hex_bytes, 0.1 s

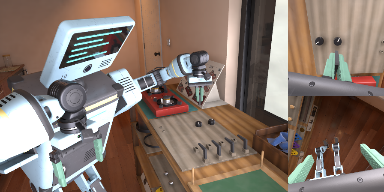R -195 370 502, 0 100 0, -63 0 -78, 110. L 253 421 1083, 0 100 -4, -100 0 1, 8. Base. Camera 1479, -3 33 94, 100 8 0

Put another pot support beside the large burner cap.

80080080080080080000076E8607F48007F982CFFF800800800
